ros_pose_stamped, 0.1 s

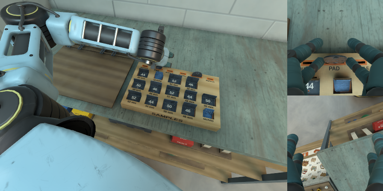R 332 -371 186, 0 0 -100, 0 100 0, 112, tips 19 -66 131, 19 66 131, -19 66 131, -19 -66 131. L 507 251 76, 63 21 -75, 32 -95 1, 37, tips 19 27 131, 19 -27 131, -19 -26 131, -19 27 131. Base. Head 36 56. Camera 110 41 465, 45 33 -83, 59 -81 0
right_pose: {position: {x: 0.3322, y: -0.3711, z: 0.1859}, orientation: {x: 0.000, y: -1.000, z: 0.000, w: 0.001}}
right_gripper: {position: 0.1117}
right_thumb: {thumb_x: 0.0186, thumb_y: -0.0659, thumb_z: 0.1311}
right_index: {index_x: 0.0186, index_y: 0.0657, index_z: 0.1312}
right_middle: {middle_x: -0.0186, middle_y: 0.0657, middle_z: 0.1312}
right_ring: {ring_x: -0.0186, ring_y: -0.0657, ring_z: 0.1312}
left_pose: {position: {x: 0.5069, y: 0.2505, z: 0.0758}, orientation: {x: -0.921, y: -0.156, z: -0.352, w: 0.053}}
left_gripper: {position: 0.0372}
left_thumb: {thumb_x: 0.0190, thumb_y: 0.0268, thumb_z: 0.1309}
left_index: {index_x: 0.0186, index_y: -0.0265, index_z: 0.1311}
left_middle: {middle_x: -0.0186, middle_y: -0.0265, middle_z: 0.1309}
left_ring: {ring_x: -0.0186, ring_y: 0.0270, ring_z: 0.1312}
base: {forward: 0.0000, left: 0.0000, turn_left: 0.000}
head: {pan: 0.628, tilt: 0.976}

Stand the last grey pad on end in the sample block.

right_pose: {position: {x: 0.3323, y: -0.3713, z: 0.1858}, orientation: {x: 0.000, y: -1.000, z: 0.001, w: 0.001}}
right_thumb: {thumb_x: 0.0186, thumb_y: -0.0658, thumb_z: 0.1312}
left_pose: {position: {x: 0.5046, y: 0.2538, z: 0.0730}, orientation: {x: -0.909, y: -0.179, z: -0.375, w: 0.015}}
left_gripper: {position: 0.0370}
left_thumb: {thumb_x: 0.0193, thumb_y: 0.0267, thumb_z: 0.1310}
left_index: {index_x: 0.0186, index_y: -0.0264, index_z: 0.1315}
left_middle: {middle_x: -0.0186, middle_y: -0.0239, middle_z: 0.1311}
left_ring: {ring_x: -0.0186, ring_y: 0.0239, ring_z: 0.1311}
base: {forward: -0.0001, left: 0.0001, turn_left: 0.000}
